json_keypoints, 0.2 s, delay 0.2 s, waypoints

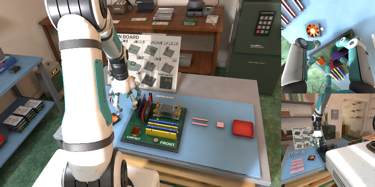R 529 137 128, 0 0 -100, 4 -100 0, 77, tips 0 -47 147, 45 -14 147, 27 38 147, -28 38 146, -44 -14 147. Base. Camera -115 -197 792, 70 28 -65, 29 -95 -10
{"arm": {"points": [528.4, 136.9, 247.6, 527.1, 186.0, 127.8, 530.6, 89.0, 127.3], "thumb": [0.0, -46.5, 146.7], "index": [44.7, -14.2, 146.5], "middle": [27.5, 37.6, 146.7], "ring": [-27.6, 37.6, 146.4], "little": [-44.4, -14.4, 147.0]}, "base": [0.0, 0.0, 0.000]}

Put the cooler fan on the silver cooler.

{"arm": {"points": [522.3, 169.0, 240.6, 505.8, 215.2, 120.8, 539.1, 124.0, 120.4], "thumb": [0.0, -47.4, 147.6], "index": [44.9, -14.2, 146.5], "middle": [28.0, 37.8, 146.9], "ring": [-27.7, 37.7, 146.4], "little": [-44.6, -14.3, 146.9]}, "base": [0.5, -0.1, 0.000]}
